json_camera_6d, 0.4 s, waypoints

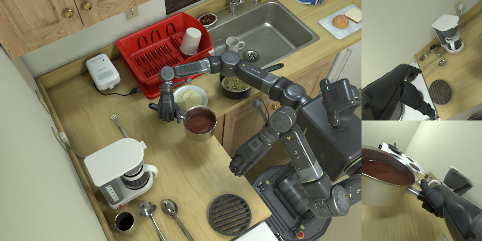R -41 8 1609, 9 80 60, -8 60 -80, 0, tips 54 100 78, 22 34 70, 5 37 71, -11 35 66, -28 39 63. L 228 135 1208, 6 53 85, 86 -46 22, 96, tips 15 12 123, 21 -106 124, 4 -106 125, -13 -107 122, -28 -104 102. Camera 1485, -6 -52 -85
{"right": {"position": [-0.041, 0.008, 1.609], "rotation": [0.993, -0.027, -0.115, -0.075, 0.602, -0.795], "gripper": 0.000, "thumb": [0.054, 0.100, 0.078], "index": [0.022, 0.034, 0.070], "middle": [0.005, 0.037, 0.071], "ring": [-0.011, 0.035, 0.066], "little": [-0.028, 0.039, 0.063]}, "left": {"position": [0.228, 0.135, 1.208], "rotation": [-0.504, -0.717, 0.482, 0.862, -0.457, 0.221], "gripper": 0.096, "thumb": [0.015, 0.012, 0.123], "index": [0.021, -0.106, 0.124], "middle": [0.004, -0.106, 0.125], "ring": [-0.013, -0.107, 0.122], "little": [-0.028, -0.104, 0.102]}}

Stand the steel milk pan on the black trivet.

{"right": {"position": [-0.058, -0.034, 1.631], "rotation": [0.978, 0.082, -0.192, -0.204, 0.564, -0.800], "gripper": 0.000, "thumb": [0.054, 0.099, 0.078], "index": [0.022, 0.035, 0.066], "middle": [0.005, 0.039, 0.066], "ring": [-0.011, 0.037, 0.061], "little": [-0.028, 0.039, 0.061]}, "left": {"position": [0.229, 0.135, 1.208], "rotation": [-0.504, -0.717, 0.481, 0.862, -0.456, 0.222], "gripper": 0.096, "thumb": [0.015, 0.012, 0.123], "index": [0.021, -0.106, 0.124], "middle": [0.004, -0.106, 0.125], "ring": [-0.013, -0.107, 0.122], "little": [-0.028, -0.104, 0.102]}}
